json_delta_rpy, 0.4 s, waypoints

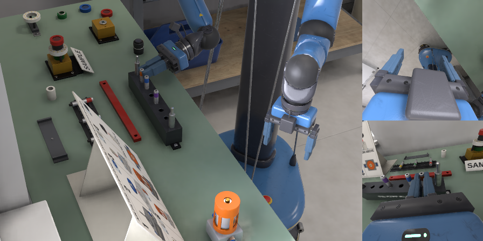R 384 -193 931, 86 -47 -21, -48 -88 0, 11. L 519 299 982, 0 0 -100, 0 -100 0, 94. Base. Camera 1588 572 1980, -67 -35 -65, -49 87 2

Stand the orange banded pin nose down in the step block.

{"right": {"position": {"x": 0.1, "y": 0.2, "z": -1.2}, "rotation": {"roll": 0.2, "pitch": 0.2, "yaw": 0.0}, "grip": 0.28}, "left": {"position": {"x": 0.3, "y": 0.0, "z": -0.3}}, "base": {"forward": 0.0, "left": 0.1, "turn_left": 0.0}}
